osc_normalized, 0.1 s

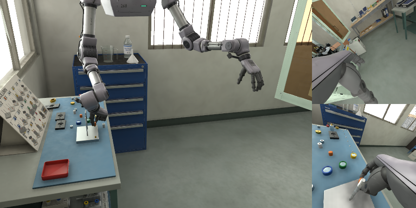R 240 -316 47, -21 -17 -96, -52 85 -3, 3, tips 15 33 124, 21 59 125, 5 45 63, -12 43 56, -28 40 52. L 592 425 266, 0 0 -100, -100 0 0, 96, tips 15 12 123, 26 -105 124, 5 -106 125, -16 -106 122, -40 -102 103. Base. Camera 1429 -627 703, -79 46 -41, 49 87 3

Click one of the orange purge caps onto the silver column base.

[-0.004, -0.002, -0.011, 0.000, 0.000, 0.000, 1.00, 0.000, 0.000, 0.000, 0.000, 0.000, 0.000, 0.000, 0.000, 0.000, 0.000, 0.000, 0.000, 0.000, 0.000, 0.000, 0.000, 0.000, 0.000, 0.000, 0.000, 0.000, -1.00, 0.000, 0.000, 0.000, 0.000, 0.000, 0.000, 0.000, 0.000, 0.000, 0.000, 0.000, 0.000, 0.000, 0.000, 0.000, 0.000, 0.000, 0.000]
